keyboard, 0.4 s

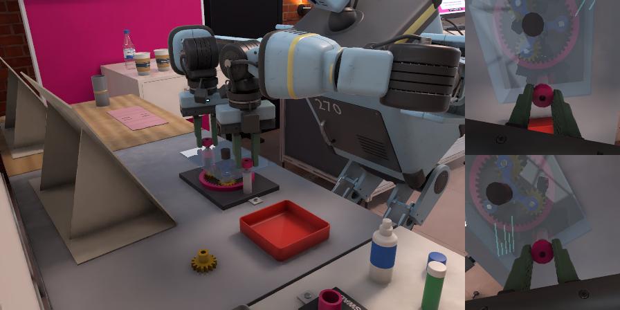R -75 331 895, 0 100 0, -97 0 -24, 27. L 16 328 758, 0 100 0, 97 0 24, 25. Base. Camera 413, -2 38 92, 100 4 0

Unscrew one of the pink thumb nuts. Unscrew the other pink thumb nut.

R> w1 q49 x13 L> f1 s1 q49 x11
